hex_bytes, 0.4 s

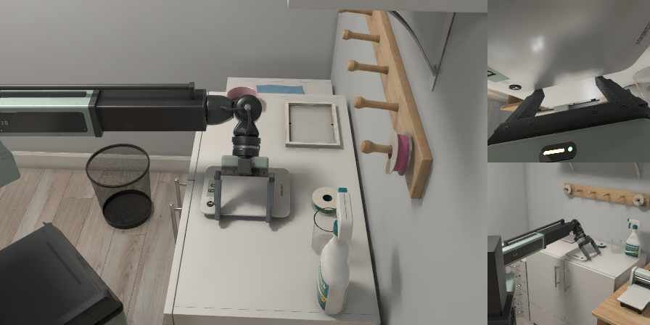R -3 968 862, -5 71 -71, 100 1 -6, 110. Camera 992, 0 68 74, 100 0 0

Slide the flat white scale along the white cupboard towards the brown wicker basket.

96280A6A3800800800000
